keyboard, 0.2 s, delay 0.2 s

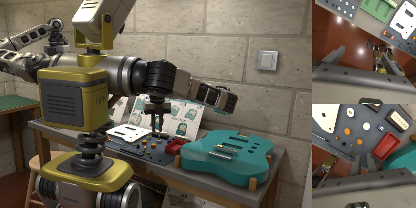R 10 401 1089, 1 100 0, 98 0 19, 18. L -448 181 1233, 0 100 0, 93 0 -36, 110. Base. Camera 503, 0 26 97, 100 -1 0

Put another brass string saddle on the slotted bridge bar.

R> a35 f2 w15 q18 z3
